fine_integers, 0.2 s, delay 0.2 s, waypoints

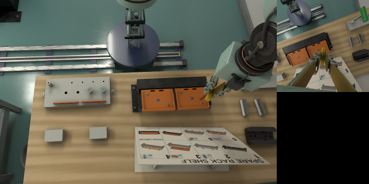R 766 227 218, 0 0 -100, 48 88 0, 17. Base. Camera 977 -108 871, -32 8 -94, 7 100 6
76569,22745,21839,-7719,-30447,-43,1677,0,0,0

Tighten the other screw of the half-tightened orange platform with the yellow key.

75602,21093,21974,2382,-31334,19,0,-1,-93,0
